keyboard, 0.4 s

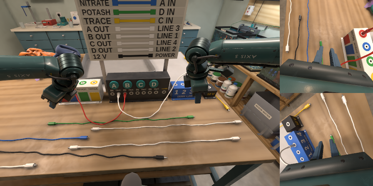R 233 328 380, 30 95 10, -16 15 -98, 22. L -326 327 350, -60 79 12, 23 3 97, 22. Base. Camera 1296, 0 62 78, 100 0 0

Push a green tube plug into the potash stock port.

R> a8 f34 s6 k7 q9 l10 L> a35 f36 s9 i1 q12 j1
